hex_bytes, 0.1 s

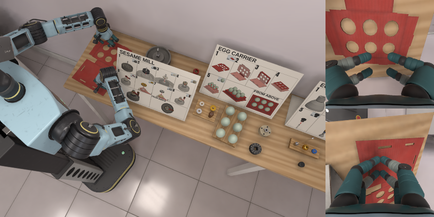R -338 1201 567, -36 91 22, -78 -42 46, 0, tips 19 -5 132, 19 8 132, -19 7 132, -19 -7 132. L -317 1169 806, 0 100 0, -88 0 48, 28, tips 19 22 109, 19 -22 109, -19 -22 109, -19 22 109. Base. Camera 1235, 0 95 33, 100 0 0

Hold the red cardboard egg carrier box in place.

800800800800800800FFF800800800800800800800800800800800800800800800800800800C0A800800800800800800800800800800800800800800800
